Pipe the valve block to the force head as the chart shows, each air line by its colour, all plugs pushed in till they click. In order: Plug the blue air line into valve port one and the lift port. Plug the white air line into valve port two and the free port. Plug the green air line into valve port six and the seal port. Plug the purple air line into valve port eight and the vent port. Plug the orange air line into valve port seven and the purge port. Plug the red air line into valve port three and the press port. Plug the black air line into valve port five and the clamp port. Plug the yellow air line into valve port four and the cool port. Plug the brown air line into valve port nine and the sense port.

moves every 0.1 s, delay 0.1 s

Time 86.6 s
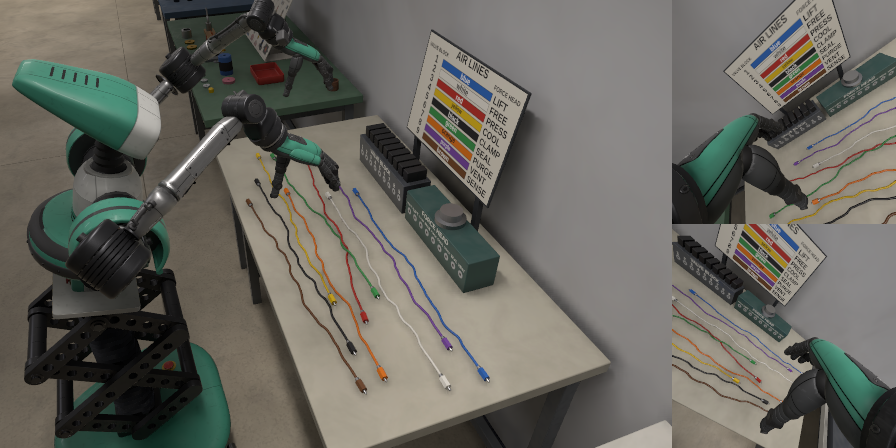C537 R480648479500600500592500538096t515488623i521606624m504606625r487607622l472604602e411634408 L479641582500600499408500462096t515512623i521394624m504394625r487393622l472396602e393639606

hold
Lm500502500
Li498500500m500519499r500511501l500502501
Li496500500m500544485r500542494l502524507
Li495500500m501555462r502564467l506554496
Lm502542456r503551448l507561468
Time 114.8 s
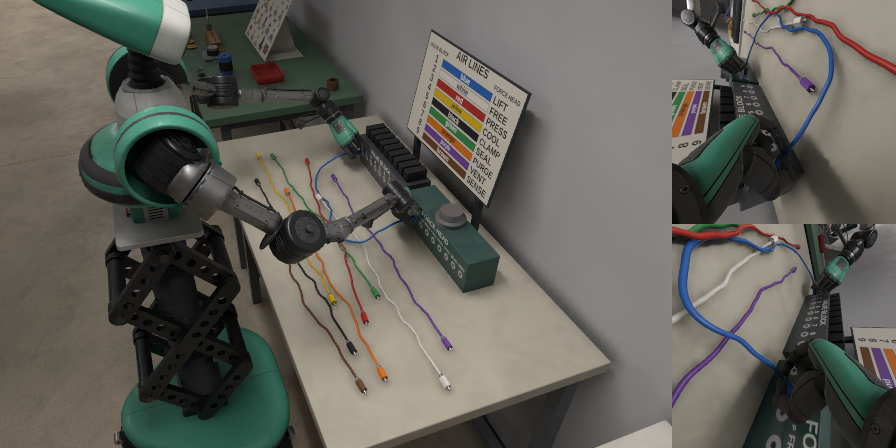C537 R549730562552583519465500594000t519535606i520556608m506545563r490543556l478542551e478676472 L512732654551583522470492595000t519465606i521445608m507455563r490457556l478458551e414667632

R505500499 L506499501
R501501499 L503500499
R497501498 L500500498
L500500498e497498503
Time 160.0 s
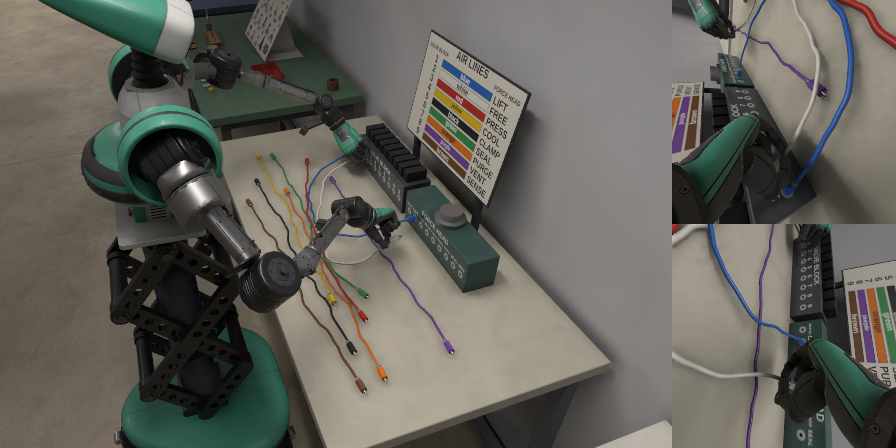C537 R532727530551584485529500596000t518538606i519554609m507544566r490542559l479541554e464677438 L515732645549582530469485594000t518464607i519445609m507455563r490457556l478458551e414651640

R487502490500519500500
R487503490500519501500
R488502490500520501500
R488502490499520501500l501500501
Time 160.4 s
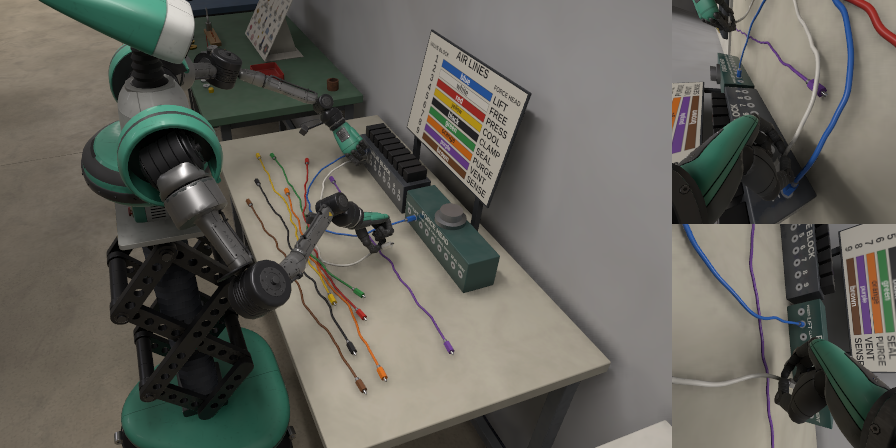C537 R526727525545585472554499584000t518538606i519554609m507544567r490541560l478540554e460683439 L515732645549582530469484594000t518464607i519445609m507455563r490457556l478458551e414651640

R487502491499520501500
R487503491500520501500
R487503491500519501500
R487503490500519501500
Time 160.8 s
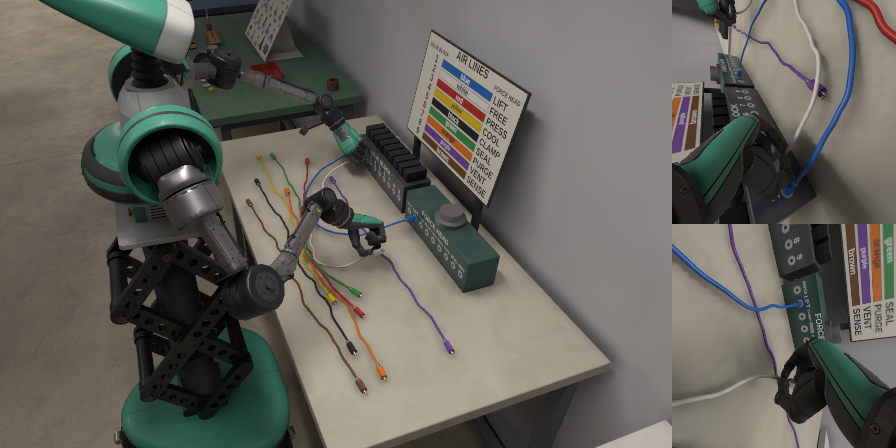C537 R521728520534586462576499565000t518538606i519554609m507544567r490541560l479540555e456687443 L515732645549582530469485594000t518464607i519445609m507455563r490457556l478458551e414651640

R488505491500519501500
R489508492500517501500
R492515494499512501500
R494521496499507500500
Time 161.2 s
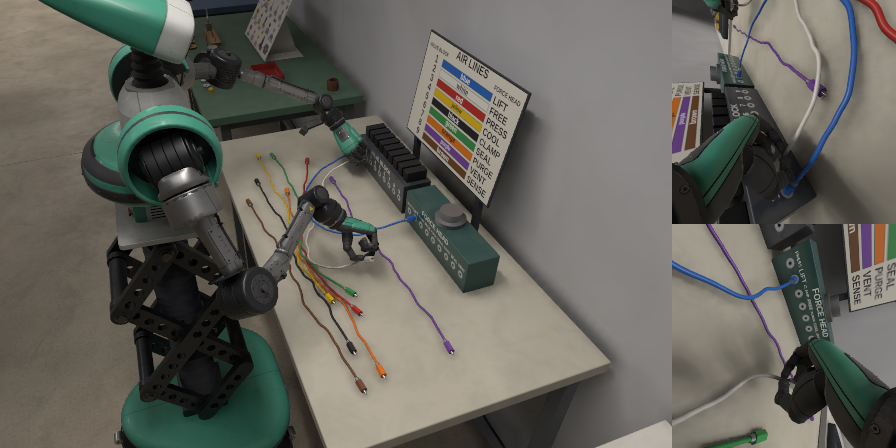C537 R516730516522587456590499544000t518538606i519554609m507544567r490541560l479540555e452691447 L515732645549582530469485594000t518464607i519445609m507455563r490457556l478458551e414651640

R497522499
R499519500500501500500l500500499
R500512500m500500499r500500498
R500505500m500500498r500501498l500500498
